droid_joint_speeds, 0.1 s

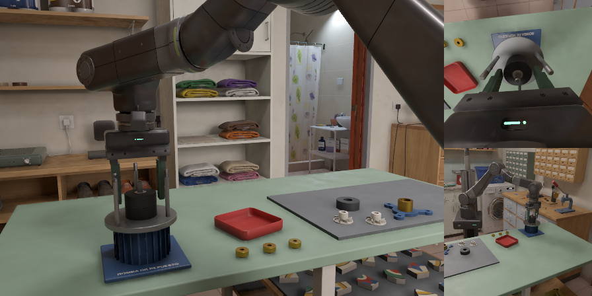R joints -55 55 43 0 82 34, 505 512 127, 0 0 -100, -35 94 0, 67. Torso joints 430. Camera -165 350 318, 99 1 -16, 1 -100 -1

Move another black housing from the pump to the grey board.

[0.02, -0.03, 0.06, 0.05, -0.08, -0.03, 0.43, 0.000]
